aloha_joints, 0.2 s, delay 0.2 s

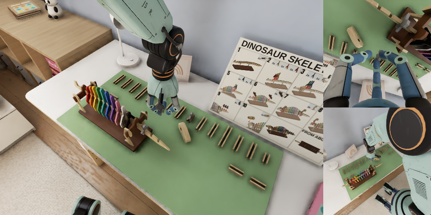R joints 18 25 106 5 37 -93, 434 -148 129, 1 -1 -100, 32 95 0, 18, tips 0 -22 147, 13 7 148, -12 6 147. Torso joints 168. Base. Camera 69 -253 600, 60 18 -78, 29 -96 0
[0.312, 0.440, 1.856, 0.093, 0.653, -1.628, 0.12, 0.000, -0.022, 0.147, 0.013, 0.007, 0.148, -0.012, 0.006, 0.147, 0.168, 0.000, 0.000, 0.000]

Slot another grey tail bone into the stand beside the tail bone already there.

[0.364, 0.258, 2.111, 0.116, 0.594, -1.702, 0.02, 0.000, -0.022, 0.147, 0.010, 0.006, 0.147, -0.008, 0.005, 0.146, 0.168, 0.000, 0.000, 0.000]
